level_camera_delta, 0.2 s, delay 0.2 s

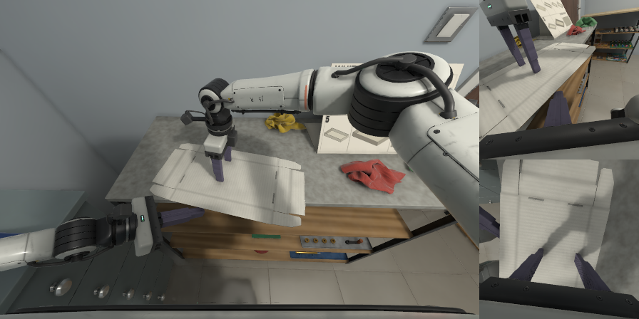R -53 441 353, 0 100 0, 24 0 97, 81. L -121 472 208, 76 50 42, 48 1 -88, 0. Base. Head 0 49. Camera 1350, 0 75 66, 100 0 0

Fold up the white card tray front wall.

R500507500500500500499 L502484506500500500500 B500500500 E501500
